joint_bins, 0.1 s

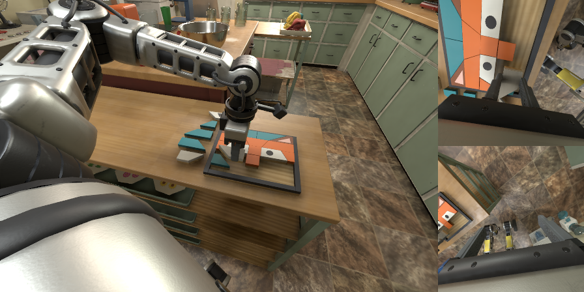R joints 109 40 -79 79 -79 115 -137, 479 -237 314, 0 0 -100, 0 -100 0, 110. L joints 105 55 -112 119 -88 77 -5, 384 215 83, 0 0 -100, -92 -40 0, 36. Torso joints 320. Base. Head 39 46. Camera 103 50 434, 54 44 -72, 63 -78 0

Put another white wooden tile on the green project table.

128 128 128 128 128 128 128 255 131 142 128 134 127 132 120 63 128 128 128 128 128 128
